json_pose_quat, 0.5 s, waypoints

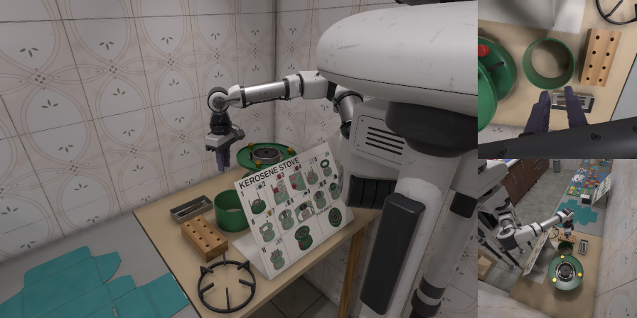R 702 49 245, 0 0 -100, -37 93 0, 22. Base. Camera 21 462 671, 73 -51 -45, -59 -80 -5
{"arm": {"position": [0.702, 0.049, 0.245], "rotation": [0.002, -0.186, 0.982, -0.001], "gripper": 0.022}, "base": [0.000, 0.000, 0.000]}

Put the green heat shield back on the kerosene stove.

{"arm": {"position": [0.687, 0.090, 0.173], "rotation": [0.001, -0.095, 0.995, 0.002]}}
